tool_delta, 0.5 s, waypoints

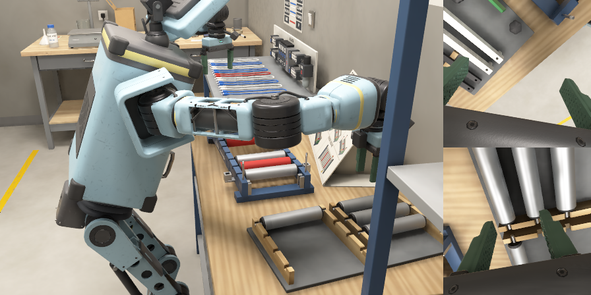R 359 527 1014, -1 100 0, 28 1 -96, 52. L -24 418 1695, 0 100 0, -78 0 -62, 110. Base. Camera 682, -1 41 91, 100 2 0

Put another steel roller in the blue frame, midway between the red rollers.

R536582545499501499500 L500500500 B500500500
